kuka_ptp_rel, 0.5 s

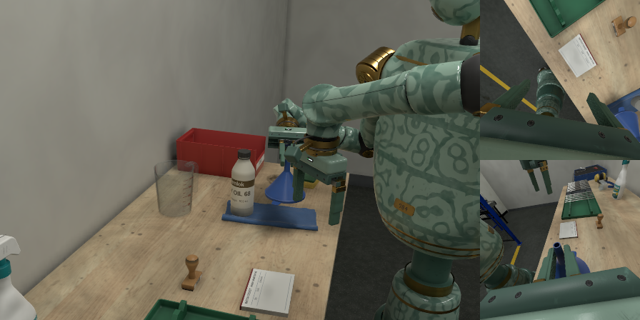R joints -27 20 45 130 134 -107 -28, 266 -311 1109, 49 77 -41, 84 -54 1, 16. L joints 110 8 -112 95 -97 83 -124, 412 -3 1141, 0 0 -100, 0 -100 0, 110. Torso joints 476. Camera 989 680 1570, -47 -81 -35, -87 49 3

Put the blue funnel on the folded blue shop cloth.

R: PTP_REL {A1 -5.20, A2 -0.27, A3 1.06, A4 -15.67, A5 9.07, A6 -11.47, A7 -15.86}
R: GRIP(0.1)
L: PTP_REL {A1 0.05, A2 0.06, A3 0.02, A4 0.06, A5 0.01, A6 0.02, A7 -0.01}
